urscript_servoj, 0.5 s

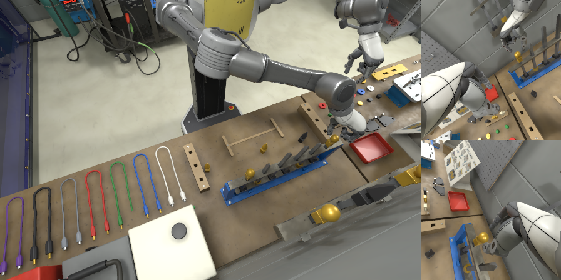R joints 104 22 -97 81 79 -39 49, 712 172 1081, 1 1 -100, 73 68 2, 23, tips 14 23 134, 16 78 135, 7 47 79, -11 43 71. L joints 102 98 -101 141 63 -59 75, 540 330 1146, 1 0 -100, -100 0 -1, 25, tips 14 -22 134, 16 -80 135, 7 -47 80, -11 -43 71. Torso joints 763. Base. Camera 879 -390 1727, -44 18 -88, 38 92 0
servoj([1.8126, 0.3872, -1.6996, 1.4216, 1.3862, -0.6866, 0.8573]) # right
rq_move(199) # right
set_thumb([0.014, 0.023, 0.134]) # right
set_index([0.016, 0.078, 0.135]) # right
set_middle([0.007, 0.047, 0.079]) # right
set_ring([-0.011, 0.043, 0.071]) # right
servoj([1.7810, 1.7078, -1.7646, 2.4614, 1.0988, -1.0240, 1.3022]) # left
rq_move(193) # left
set_thumb([0.014, -0.022, 0.134]) # left
set_index([0.016, -0.080, 0.135]) # left
set_middle([0.007, -0.047, 0.080]) # left
set_ring([-0.011, -0.043, 0.071]) # left
set_torso([0.763])
set_base([0.000, 0.000, 0.0000])

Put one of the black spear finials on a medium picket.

servoj([1.8766, 0.5667, -1.7093, 1.5863, 1.3970, -0.7291, 0.9861]) # right
rq_move(196) # right
set_index([0.016, 0.079, 0.135]) # right
set_middle([0.007, 0.047, 0.080]) # right
servoj([1.7820, 1.7061, -1.7643, 2.4615, 1.0993, -1.0257, 1.3034]) # left
set_index([0.016, -0.079, 0.135]) # left
set_middle([0.006, -0.047, 0.080]) # left
set_base([0.000, 0.000, -0.0002])
